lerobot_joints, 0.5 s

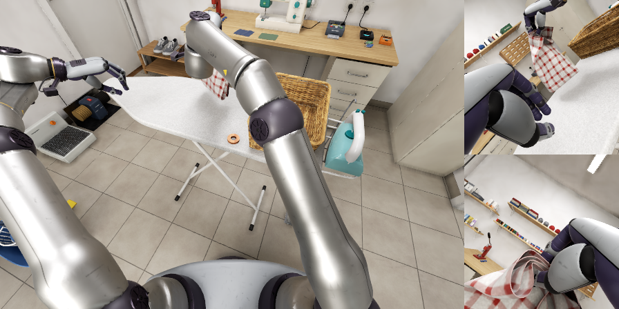R joints -35 60 36 80 -42 -99, 775 67 1160, 79 -10 -60, 60 -7 80, 0, tips 19 42 138, 23 60 139, 5 58 139, -12 55 134. L joints 31 44 48 -132 -78 78, 639 388 1045, 30 -34 -89, -47 75 -45, 12, tips 17 -37 137, 24 -66 138, 6 -66 138, -13 -67 134. Camera 45 0 1436, 61 0 -79, -1 -100 0
{"right_j1.pos": -35.4, "right_j2.pos": 59.6, "right_j3.pos": 36.2, "right_j4.pos": 79.8, "right_j5.pos": -42.3, "right_j6.pos": -98.7, "right_grip.pos": 0, "right_thumb_x.pos": 18.8, "right_thumb_y.pos": 42.3, "right_thumb_z.pos": 138.2, "right_index_x.pos": 23.2, "right_index_y.pos": 60.2, "right_index_z.pos": 139.3, "right_middle_x.pos": 5.5, "right_middle_y.pos": 57.5, "right_middle_z.pos": 138.7, "right_ring_x.pos": -12.1, "right_ring_y.pos": 54.8, "right_ring_z.pos": 134.3, "left_j1.pos": 31.0, "left_j2.pos": 44.4, "left_j3.pos": 47.7, "left_j4.pos": -131.8, "left_j5.pos": -78.5, "left_j6.pos": 77.7, "left_grip.pos": 12, "left_thumb_x.pos": 16.9, "left_thumb_y.pos": -37.2, "left_thumb_z.pos": 137.2, "left_index_x.pos": 23.7, "left_index_y.pos": -65.6, "left_index_z.pos": 138.2, "left_middle_x.pos": 5.5, "left_middle_y.pos": -66.0, "left_middle_z.pos": 138.0, "left_ring_x.pos": -13.2, "left_ring_y.pos": -66.5, "left_ring_z.pos": 133.5}

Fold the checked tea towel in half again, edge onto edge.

{"right_j1.pos": -35.4, "right_j2.pos": 59.6, "right_j3.pos": 36.2, "right_j4.pos": 79.9, "right_j5.pos": -42.3, "right_j6.pos": -98.8, "right_grip.pos": 0, "right_thumb_x.pos": 22.3, "right_thumb_y.pos": 88.4, "right_thumb_z.pos": 113.3, "right_index_x.pos": 21.0, "right_index_y.pos": 31.5, "right_index_z.pos": 124.9, "right_middle_x.pos": 5.5, "right_middle_y.pos": 43.1, "right_middle_z.pos": 129.9, "right_ring_x.pos": -11.6, "right_ring_y.pos": 53.0, "right_ring_z.pos": 133.5, "left_j1.pos": 31.0, "left_j2.pos": 44.4, "left_j3.pos": 47.7, "left_j4.pos": -131.8, "left_j5.pos": -78.5, "left_j6.pos": 77.7, "left_grip.pos": 11, "left_thumb_x.pos": 17.0, "left_thumb_y.pos": -37.2, "left_thumb_z.pos": 137.3, "left_index_x.pos": 23.6, "left_index_y.pos": -65.6, "left_index_z.pos": 137.3, "left_middle_x.pos": 5.5, "left_middle_y.pos": -66.3, "left_middle_z.pos": 137.6, "left_ring_x.pos": -13.1, "left_ring_y.pos": -66.6, "left_ring_z.pos": 133.5}
